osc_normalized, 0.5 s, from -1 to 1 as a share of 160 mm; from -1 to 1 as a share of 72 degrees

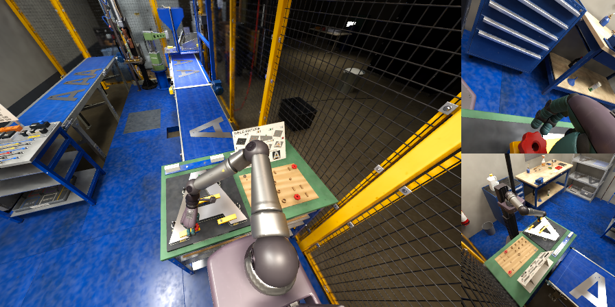R 342 226 93, 0 0 -100, -88 48 0, 49, tips 15 15 124, 24 78 125, 6 78 125, -10 40 62, -21 39 57. Base. Camera 20 131 946, 66 -20 -72, -29 -96 0

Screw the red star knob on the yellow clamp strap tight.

[-0.002, 0.000, -0.003, -0.005, -0.002, 0.798, 0.02, 0.000, 0.008, 0.000, 0.000, 0.000, 0.000, 0.000, 0.000, 0.000, 0.000, -0.002, 0.007, -0.003, 0.000, 0.007, 0.000, 0.000, 0.000]
